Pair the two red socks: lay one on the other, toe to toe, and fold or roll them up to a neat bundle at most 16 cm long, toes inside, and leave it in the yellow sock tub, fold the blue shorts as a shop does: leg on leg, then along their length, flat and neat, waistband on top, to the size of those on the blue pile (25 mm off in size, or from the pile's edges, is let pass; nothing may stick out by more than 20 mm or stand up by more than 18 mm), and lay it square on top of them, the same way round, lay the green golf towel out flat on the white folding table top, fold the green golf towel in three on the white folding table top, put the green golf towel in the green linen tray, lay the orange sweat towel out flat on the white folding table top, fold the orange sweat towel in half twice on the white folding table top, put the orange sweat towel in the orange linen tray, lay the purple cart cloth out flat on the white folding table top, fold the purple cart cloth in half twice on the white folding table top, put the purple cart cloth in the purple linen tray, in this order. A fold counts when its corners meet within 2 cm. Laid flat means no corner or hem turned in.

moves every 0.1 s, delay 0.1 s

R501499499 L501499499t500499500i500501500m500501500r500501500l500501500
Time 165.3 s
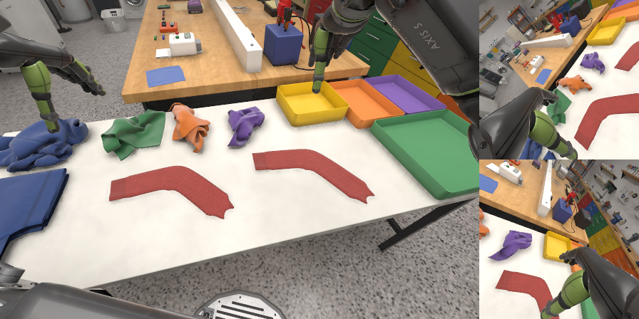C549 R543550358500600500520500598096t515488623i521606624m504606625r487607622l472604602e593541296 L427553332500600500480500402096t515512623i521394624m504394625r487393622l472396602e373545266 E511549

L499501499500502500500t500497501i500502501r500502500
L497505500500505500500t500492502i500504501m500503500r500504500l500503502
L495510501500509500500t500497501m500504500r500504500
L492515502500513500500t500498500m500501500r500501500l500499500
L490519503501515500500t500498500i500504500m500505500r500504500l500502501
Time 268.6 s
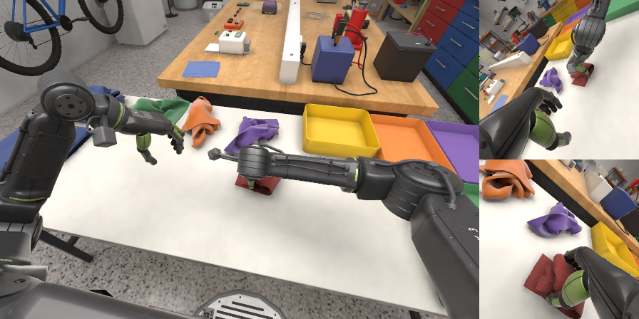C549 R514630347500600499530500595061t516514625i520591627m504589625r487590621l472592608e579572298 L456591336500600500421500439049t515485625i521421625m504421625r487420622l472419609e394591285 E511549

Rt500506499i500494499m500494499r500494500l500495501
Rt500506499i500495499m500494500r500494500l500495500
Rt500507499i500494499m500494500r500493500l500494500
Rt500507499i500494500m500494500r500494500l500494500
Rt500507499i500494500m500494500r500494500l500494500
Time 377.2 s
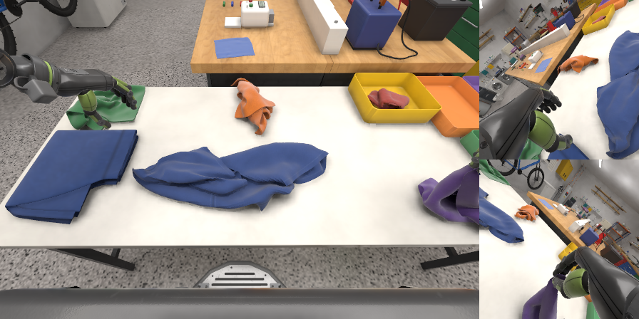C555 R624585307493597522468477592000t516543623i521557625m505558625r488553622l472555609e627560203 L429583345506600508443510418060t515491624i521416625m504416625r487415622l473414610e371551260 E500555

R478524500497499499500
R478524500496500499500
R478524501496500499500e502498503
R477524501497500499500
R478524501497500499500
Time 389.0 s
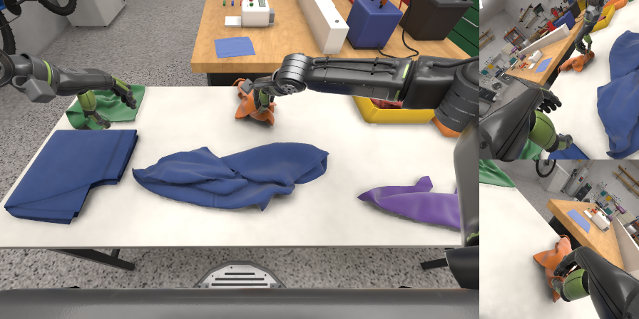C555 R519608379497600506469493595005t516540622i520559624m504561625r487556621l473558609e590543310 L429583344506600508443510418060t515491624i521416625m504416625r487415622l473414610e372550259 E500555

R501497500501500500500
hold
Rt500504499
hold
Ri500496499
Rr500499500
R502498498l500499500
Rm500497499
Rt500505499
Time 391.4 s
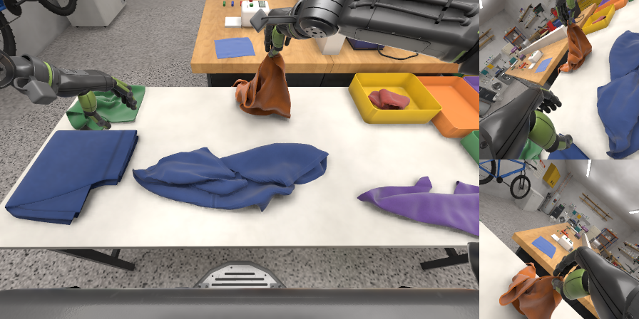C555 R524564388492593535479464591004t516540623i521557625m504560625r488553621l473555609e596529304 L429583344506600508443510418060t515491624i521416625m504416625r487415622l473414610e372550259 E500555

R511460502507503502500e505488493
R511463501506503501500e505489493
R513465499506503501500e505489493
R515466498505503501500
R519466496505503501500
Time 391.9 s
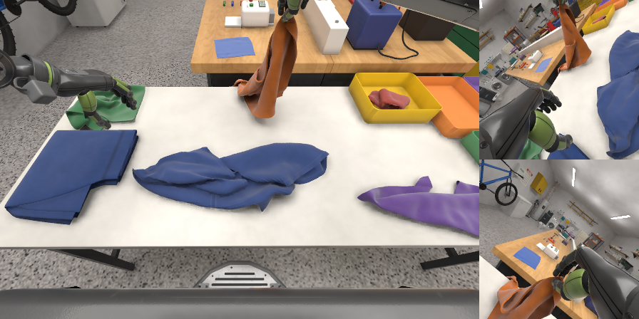C555 R530544389492588547485453587003t515540623i521557625m504560625r488553621l473555609e599522300 L429583345506600508443510418060t515491624i521416625m504416625r487415622l473414610e372551259 E500555

R524467495505504500500
R529466495505504500500
R532466494504504501500e514492484
R537467493504504501500e516493482
R540469492504504500500e517496481
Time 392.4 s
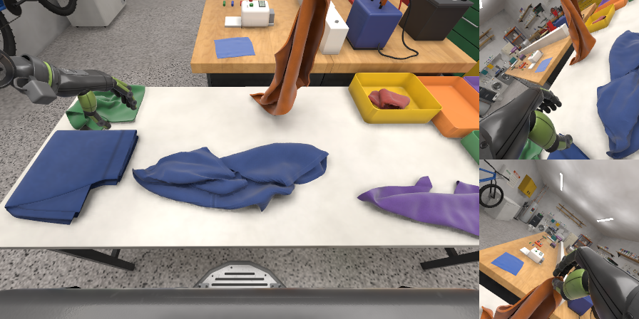C555 R544526387494584554492445583003t515540623i521557625m504560625r488553621l473555609e606518293 L429583344506600508443510418060t515491624i521416625m504416625r487415622l473414610e371550259 E500555

R542471491504504500500e518499481
R545473490504504500500e518501480
R546475489503504500500e518502480
R546479489502504500500e517504480
R545483489502503500500e516506481
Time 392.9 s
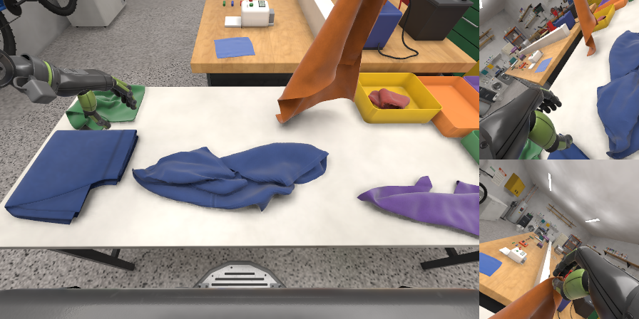C555 R568512383499580560498440580003t515540623i521557624m504560625r488553621l473555609e616517282 L429583345506600508443510418060t515491624i521416625m504416625r487415622l473414610e371551259 E500555

R544488489502502500500e516509481
R543491489e515509482
R541495490e514510483
R540498490e512511484
R540500490e511511484
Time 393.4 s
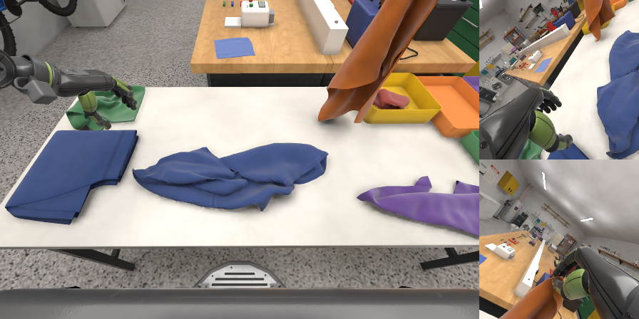C555 R593507377500579562500438579003t515540623i521557624m504560625r488553621l473555609e625523270 L429583345506600508443510418060t515491624i521416625m504416625r487415622l473414610e371551259 E500555

R541499489
R541498488
R542499488
R542499489
R542499488
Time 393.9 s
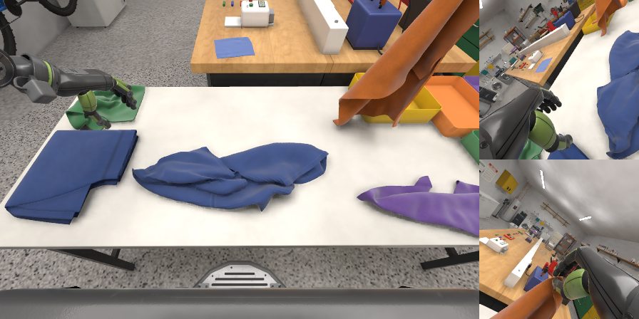C555 R614507372500579562500438579003t515540623i521557624m504560625r488553621l473555609e629528264 L429583345506600508443510418060t515491624i521416625m504416625r487415622l473414610e371551259 E500555

R541499488
R542498487499500500500
R542498487
R543498486499501500500e501499494
R543499486e500497496
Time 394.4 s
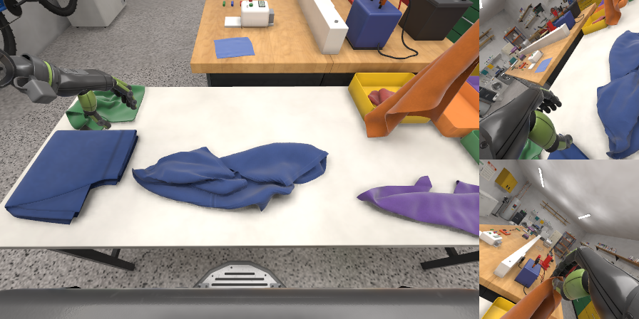C555 R637507366500580561500439580003t515540623i521557624m504560625r488553621l473555609e631531260 L429583345506600508443510418060t515491624i521416625m504416625r487415622l473414610e371551260 E500555

R543498486499500500500e499496501
R543499486e497493505
R540499486499500499500e496491507
R536498486498501499500
R527497490
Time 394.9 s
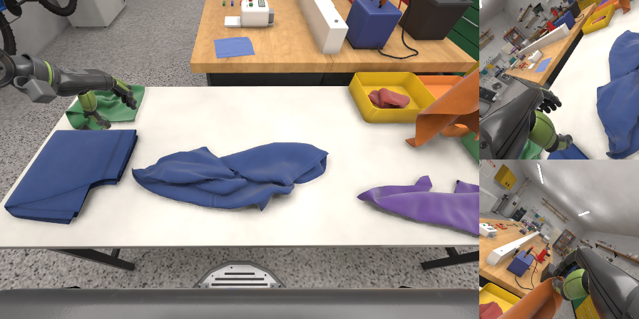C555 R661507359500581559500441581003t515540623i521557624m504559625r488553621l473555609e630528261 L429583345506600508443510418060t515491624i521416625m504416625r487415622l473414610e371551260 E500555

R519498493
R510498495
hold
R500497498
R499498499500500500500
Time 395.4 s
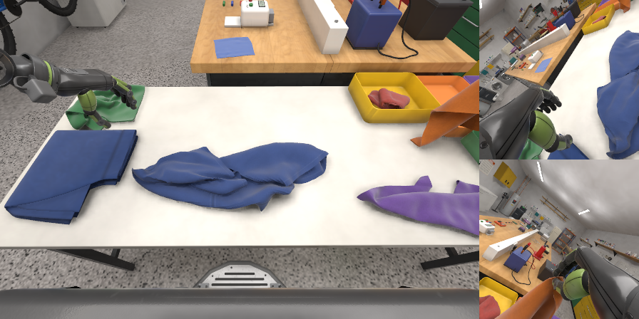C555 R669507357500582558500442582003t515540623i521557624m504559625r488553621l473555609e628524265 L429583345506600508443510418060t515491624i521416625m504416625r487415622l473414610e371551260 E500555

R499498499
hold
hold
hold
hold
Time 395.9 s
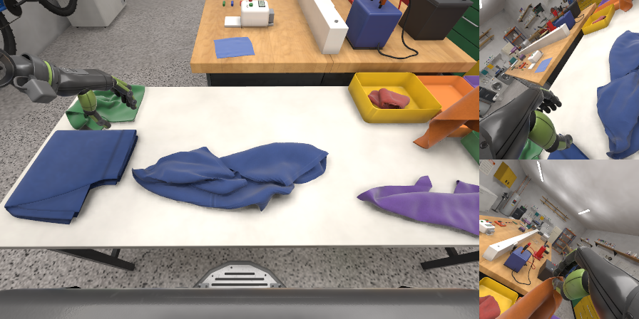C555 R669507357500582558500442582003t515540623i521557624m504559625r488553621l473555609e627523266 L429583345506600508443510418060t515491624i521416625m504416625r487415622l473414610e371551260 E500555

hold
hold
hold
hold
hold
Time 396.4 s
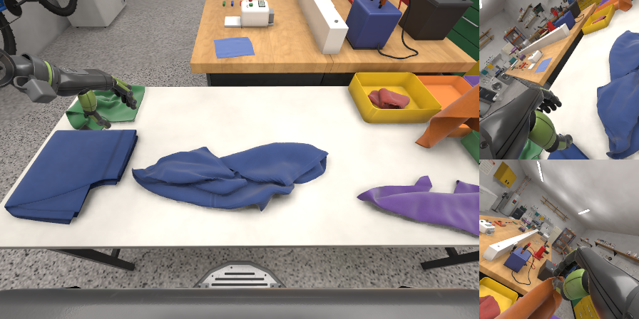C555 R669507357500582558500442582003t515540623i521557624m504559625r488553621l473555609e627523266 L429583345506600508443510418060t515491624i521416625m504416625r487415622l473414610e371551260 E500555

hold
hold
hold
hold
hold
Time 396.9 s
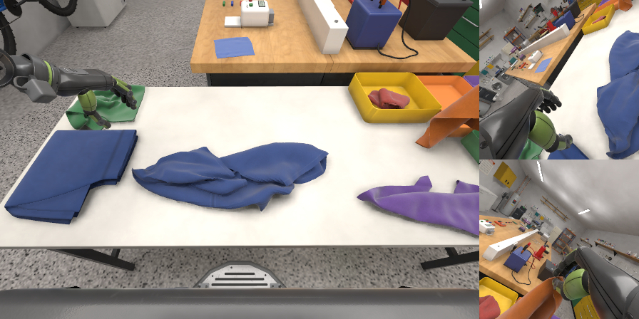C555 R669507357500582558500442582003t515540623i521557624m504559625r488553621l473555609e627523266 L429583345506600508443510418060t515491624i521416625m504416625r487415622l473414610e371551260 E500555

hold
hold
hold
hold
hold
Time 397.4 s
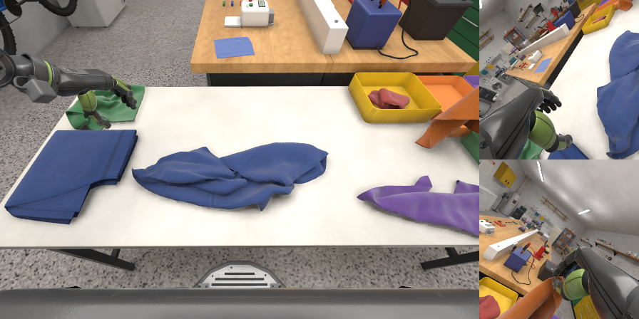C555 R669507357500582558500442582003t515540623i521557624m504559625r488553621l473555609e627523266 L429583345506600508443510418060t515491624i521416625m504416625r487415622l473414610e371551260 E500555

hold
hold
hold
hold
hold
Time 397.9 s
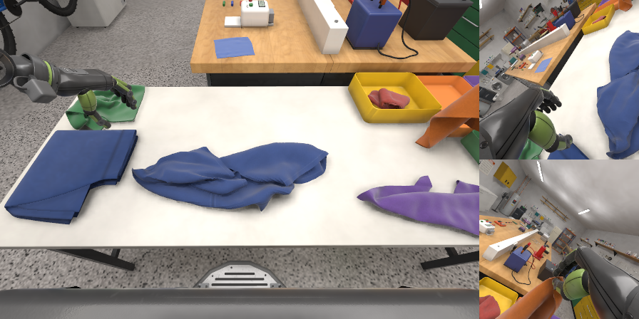C555 R669507357500582558500442582003t515540623i521557624m504559625r488553621l473555609e627523266 L429583345506600508443510418060t515491624i521416625m504416625r487415622l473414610e371551260 E500555

hold
hold
hold
hold
hold
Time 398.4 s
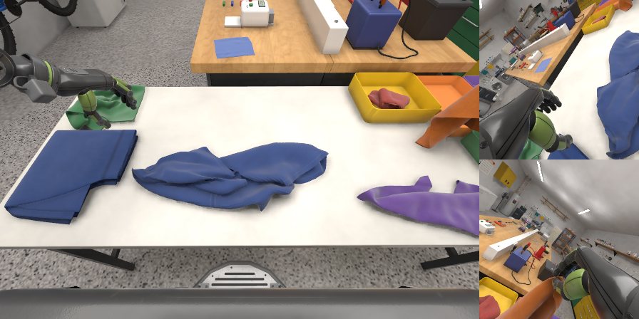C555 R669507357500582558500442582003t515540623i521557624m504559625r488553621l473555609e627523266 L429583345506600508443510418060t515491624i521416625m504416625r487415622l473414610e371551260 E500555

R502505499499499500500
R505514499498498500500
R506522499497497500500
R506528499497497500500
R505531500496496499500m500496499
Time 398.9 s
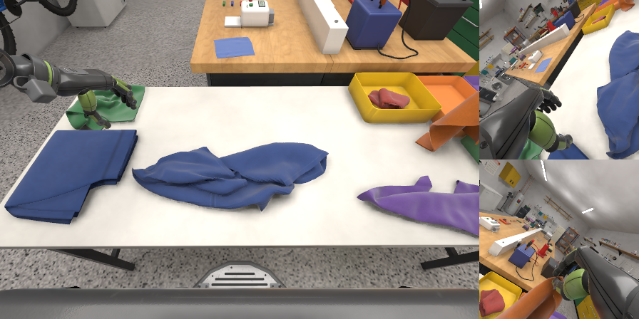C555 R671515357498584555498445584003t515540623i521557624m504559625r488553621l473555609e627524267 L429583345506600508443510418060t515491624i521416625m504416625r487415622l473414610e371551260 E500555

R504532500496496499500
R500531500496496500500
R497530499496496500500
R491530498496496499500
R485529499496496499500e510517482
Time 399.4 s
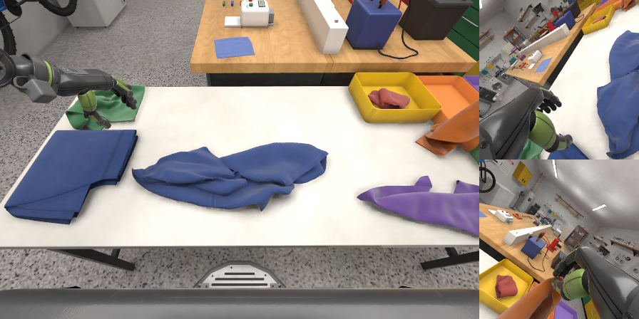C555 R672534357495588548491452587003t515540623i521556624m504559625r488553621l473555609e629531267 L429583345506600508443510418060t515491624i521416625m504416625r487415622l473414610e371551260 E500555

R480528499495496500500
R475527499495496500500
R473527499496496499500
R473527500496496499500
R473527500496496500500
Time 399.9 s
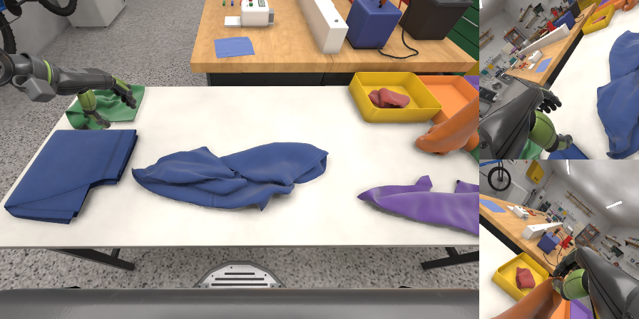C555 R660550357493592540484460590003t516539623i521556624m504558625r488553621l473555609e634540257 L429582345506600508443510418060t515491624i521416625m504416625r487415622l473414610e371550260 E500555

R474526499496496500500
R476526498496497499500
R477526499496497499500
R476526500497496499500
R476526500497496500500t500507498
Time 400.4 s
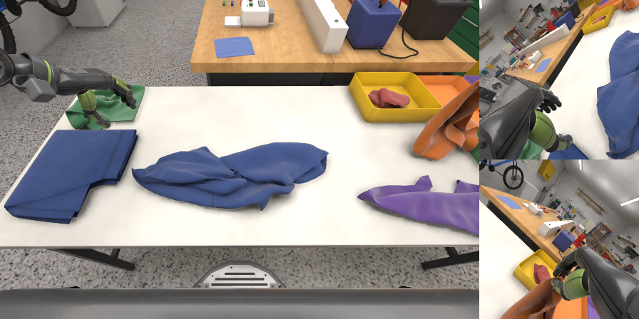C555 R646565357492594532477467592003t516539623i521556624m504558625r488553621l473555609e635544252 L429582345506600508443510418060t515491624i521416625m504416625r487415622l473414610e371550260 E500555

R475526499496496500500
R474526499496497499500
R475525500497497499500i499496499
R475525500497497499500
R475524500497497499500m500497499 L499499499
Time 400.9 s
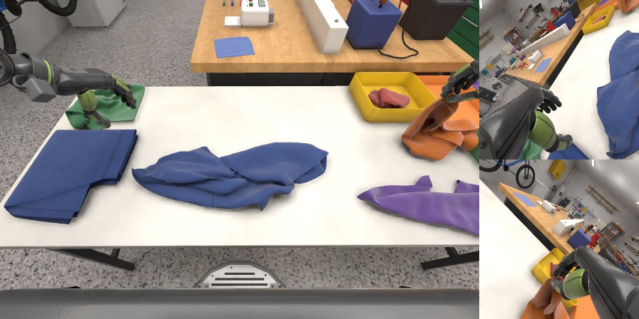C555 R633580357492596525471473592003t516539623i521556624m504558625r488553621l473555609e636546250 L429582345506600508443510418060t515491624i521416625m504416625r487415622l473414610e371550260 E500555

R475525500497497499500r500499500l500499500
R475525499496498499500t500508497i500496499
R474525499496499498500
R474525500496499498500m500497499e499498508
R475525500496499499500i500496499
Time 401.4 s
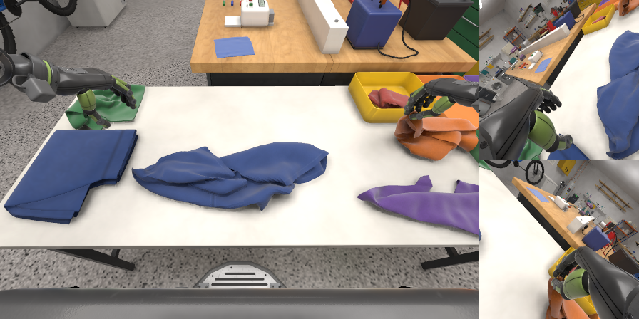C555 R619595357494598518467481592003t516539623i521556625m504557625r488552621l472554609e635548252 L429582345506600508443510418060t515491624i521416625m504416625r487415622l473414610e371551260 E500555

R476526500496500499500
R476527499496500498500
R476525499496500498500
R476525499495500498500
R475526499495500498500
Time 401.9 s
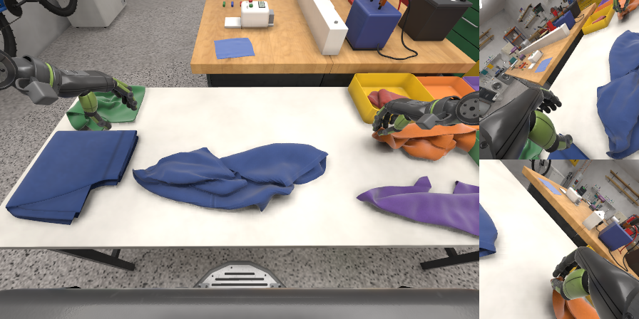C555 R607611357496599510466490594002t516539623i521555625m504557625r488552621l472554609e634549258 L429583345506600508443510418060t515491624i521416625m504416625r487415622l473414610e371551259 E500555

R476526499495500498500e495501519
R479522500496500499500
R482518500496500499500
R487514499497500499500
R492509499499500499500
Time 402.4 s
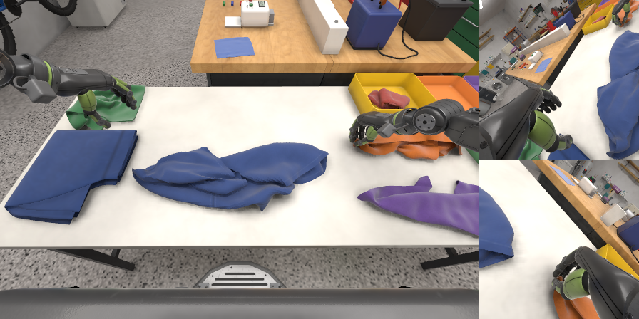C555 R595624357499600501466499594002t516539623i521555625m504557625r488552621l473554609e631550267 L429583345506600508443510418060t515491624i521416625m504416625r487415622l473414610e371551259 E500555

R496504499499500499500
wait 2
R500500499
hold
Rt500506498i500497499l500501500
R500499500t499502500i500499500m500499500r500503500l500503500
R500499501t499487501i500512500m500511500r500514500l500511500
R500497501501500501500m500510500l500510500
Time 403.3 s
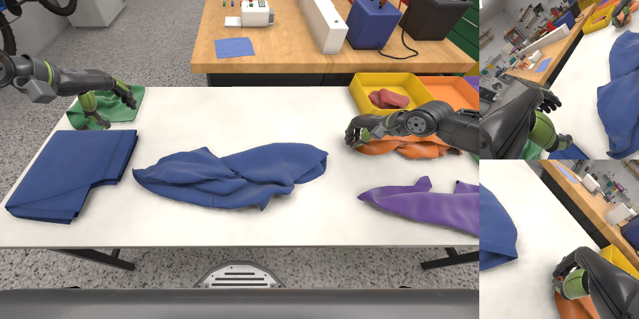C555 R594625357500600500466500594002t516539623i521556625m504557625r487553621l473555609e630551269 L429583345506600508443510418060t515491624i521416625m504416625r487415622l473414610e371551260 E500555

R499493500t499483501i500514500m500513500r501514500l500510500
R498488498t500491500r500507500l501508500
R497480496500499500500t500490500i500509500m500509500r500511500l500512500
R497471493500498500500t500497500i500503500m500503500r500505500l500507500
R495468490500497500500t500495500i500505500m500505500r500507500l499509500
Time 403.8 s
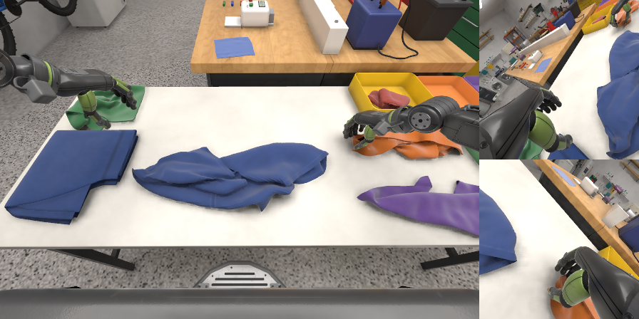C555 R593620357500600500465499594035t515522624i521572625m504572625r488571621l473571610e631550268 L429583345506600508443510418060t515491624i521416625m504416625r487415622l473414610e371550259 E500555

R494470488500497500500r500503500
R492475486500497500500
R491477484501496501500
R490479482502494501500
R489480479503494501500
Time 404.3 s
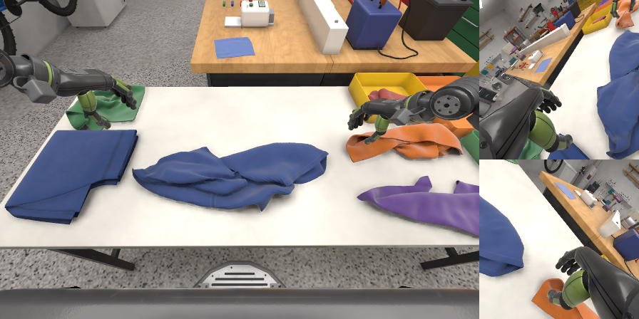C555 R589606350499600501460498591045t515517624i521576625m504577625r488577621l472579610e633547261 L429583345506600508443510418060t515491624i521416625m504416625r487415622l473414610e371551259 E500555

R487482477504494502500
R486483475504493503500
R486486475504492503500
R487489477504493503500
R490492482503494503500
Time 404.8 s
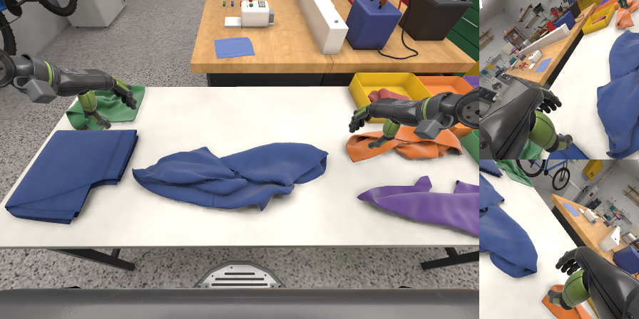C555 R582597338495600508448490585045t515517624i521576625m504577625r488577621l472579610e636547249 L429583345506600508443510418060t515491624i521416625m504416625r487415622l473414610e371551260 E500555

R493495487502496502500
R495498492501498501500
R498499496
hold
hold
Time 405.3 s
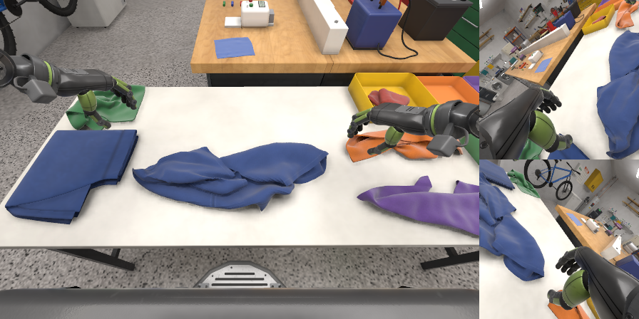C555 R579594333492599512443486581045t515517624i521576625m504577625r488577621l472579610e636548244 L429583345506600508443510418060t515491624i521416625m504416625r487415622l473414610e371551260 E500555

hold
hold
hold
R499499500
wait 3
B495498500
B484493500
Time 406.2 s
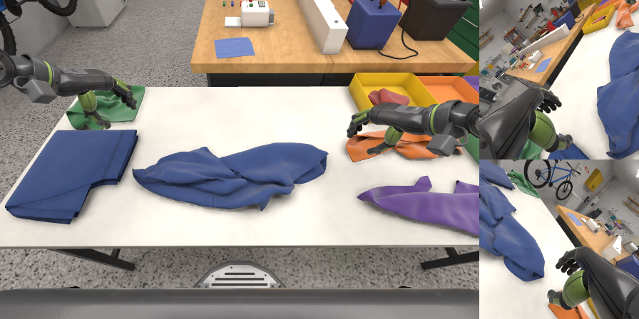C555 R578594333492599512444486581045t515517624i521576625m504577625r488577621l472579610e636548244 L429583345506600508443510418060t515491624i521416625m504416625r487415622l473414610e371551260 E500555

B470487500
B458482499
B452480499
B452480499
B459482500
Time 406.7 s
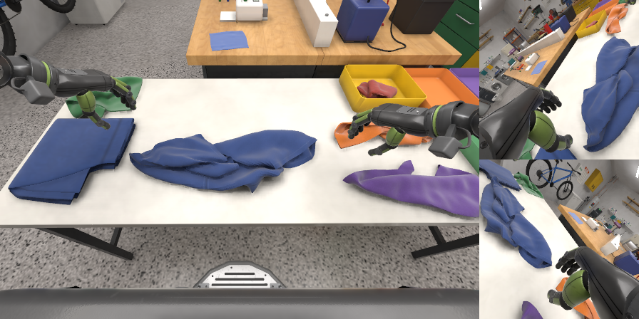C555 R579594332492599512444486581045t515517624i521576625m504577625r488577621l472579610e637548242 L429582344506600508443510418060t515491624i521416625m504416625r487415622l473414610e371550259 E500555

B470487500
B485494500
hold
hold
hold
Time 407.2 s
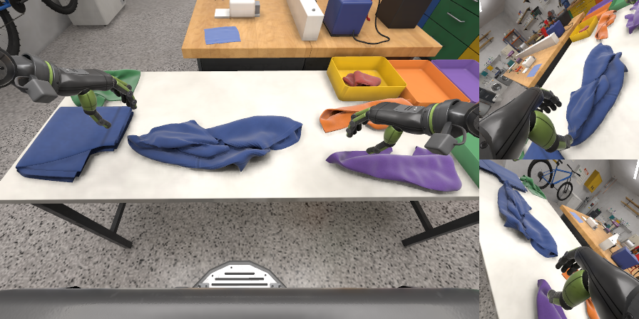C554 R578594334491599512444485581045t515517624i521576625m504577625r488577621l472579610e636548246 L428583346505600508443510418060t515491624i521416625m504416625r487415622l473414610e371551262 E500555

hold
hold
hold
hold
hold
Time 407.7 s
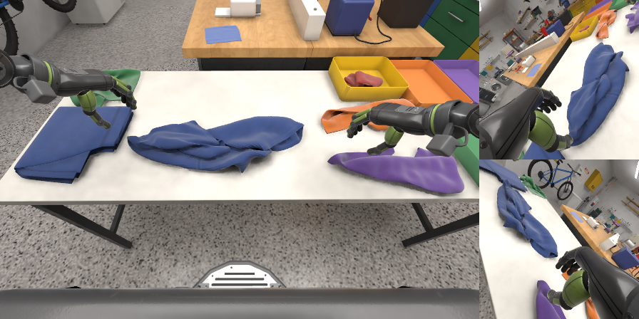C555 R578594333492599512444486581045t515517624i521576625m504577625r488577621l472579610e636548244 L429583345506600508443510418060t515491624i521416625m504416625r487415622l473414610e371551260 E500555

R501498502 L507501500500498500500
R502497504 L516501498499496501500t500498500i500501500m500501500r500501500l500501500
R504496507 L524502497498495501500t500494500i500503500m500502500
R505496509 L530504497498494501500t500499500i500501500m500501500r500503500l500502500
R505496510 L534506498498492502500t500495500i500503500m500502500r500502500
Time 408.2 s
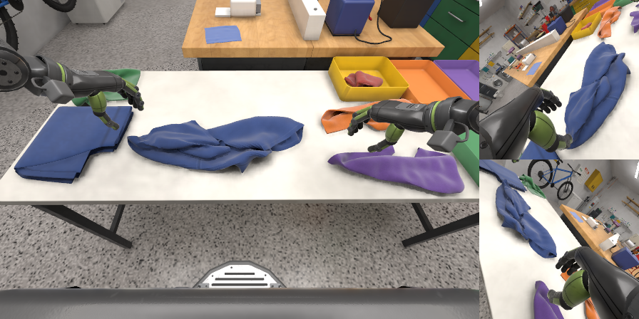C555 R580593335492599512444486581045t515517624i521576625m504577625r488577621l472579610e636547246 L437584344504600506448507415055t515488624i521418625m504417625r487416622l473415610e373552266 E500555

R505495510 L536507497498491502500t500499500i500501500m500501500r500502500l500502500
R505495510 L537508497498491501500t500495500i500503500m500502500
R505495509 L536509496498491501500t500501500i500501500m500501500r500502500l500501500
R505495509 L535510496498491501500t500501500m500502500
R505495508 L534511496498490500500t500501500m500501500l500501500e522504531
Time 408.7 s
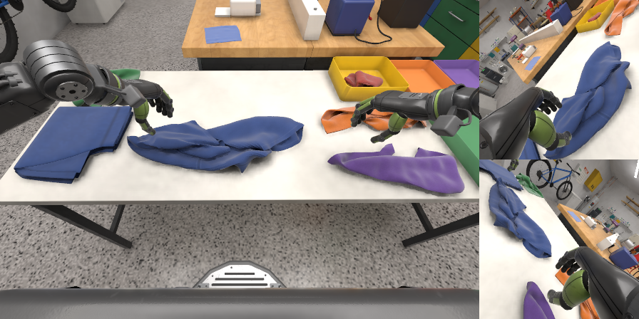C555 R582591340492599511444486581045t515517624i521576625m504577625r488577621l472579610e636547249 L454588343501600503462503408050t515485624i521420625m504419626r487418622l473417610e380554279 E500555

R505495508 L533512496499490500500i500501500m500501500
R504495507 L533513495499491500500
R504496506 L532514494499491500500
R505496506 L531514495500490500500
R505496506 L531515495500490500500
